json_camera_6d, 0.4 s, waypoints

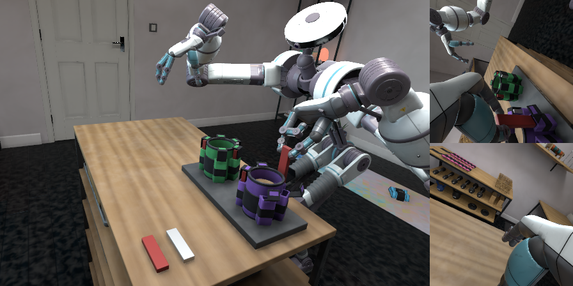R -129 -235 1050, -10 92 39, -94 4 -34, 119, tips 21 -13 152, 30 130 154, 6 130 155. L 186 16 704, -57 82 3, 51 38 -77, 7, tips 22 -40 153, 23 -80 154, 9 -54 81. Camera 463, 10 -92 -39
{"right": {"position": [-0.129, -0.235, 1.050], "rotation": [0.330, 0.398, -0.856, -0.939, 0.044, -0.342], "gripper": 0.119, "thumb": [0.021, -0.013, 0.152], "index": [0.030, 0.130, 0.154], "middle": [0.006, 0.130, 0.155]}, "left": {"position": [0.186, 0.016, 0.704], "rotation": [0.641, 0.425, 0.639, 0.513, 0.382, -0.769], "gripper": 0.007, "thumb": [0.022, -0.040, 0.153], "index": [0.023, -0.080, 0.154], "middle": [0.009, -0.054, 0.081]}}

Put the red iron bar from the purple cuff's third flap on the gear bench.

{"right": {"position": [-0.129, -0.236, 1.050], "rotation": [0.330, 0.398, -0.856, -0.939, 0.044, -0.342], "gripper": 0.119, "thumb": [0.021, -0.013, 0.152], "index": [0.030, 0.130, 0.154], "middle": [0.006, 0.130, 0.155]}, "left": {"position": [0.175, -0.026, 0.683], "rotation": [0.617, 0.367, 0.696, 0.573, 0.397, -0.717], "gripper": 0.000, "thumb": [0.024, -0.061, 0.145], "index": [0.026, -0.059, 0.148], "middle": [0.009, -0.055, 0.079]}}
